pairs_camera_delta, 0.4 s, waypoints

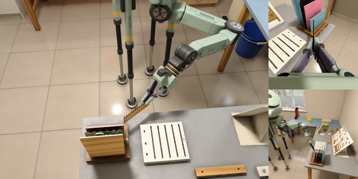R 55 44 973, -62 77 14, -66 -61 44, 4. Base. Camera 924, -1 -58 -81

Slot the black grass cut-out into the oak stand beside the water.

position x=-86 y=+51 z=-20 rotation rx=+0.3 ry=+15.1 rz=+22.3 grip=-4 | base forward=+0 left=+0 turn_left=+0.0
